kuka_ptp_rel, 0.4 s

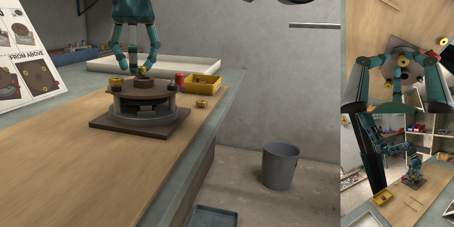R joints -32 18 91 -13 -70 -161, 487 220 121, 0 0 -100, -98 -22 0, 39, tips 0 -27 153, 26 15 154, -23 13 152. Torso joints 842. Base. Camera 20 681 237, 58 -74 -34, -78 -62 2

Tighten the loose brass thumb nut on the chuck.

PTP_REL {A1 -3.91, A2 7.57, A3 -12.21, A4 -21.85, A5 -19.98, A6 45.75}
GRIP(24.5)
SET_index({index_x -0.6, index_y -0.7, index_z -0.4})
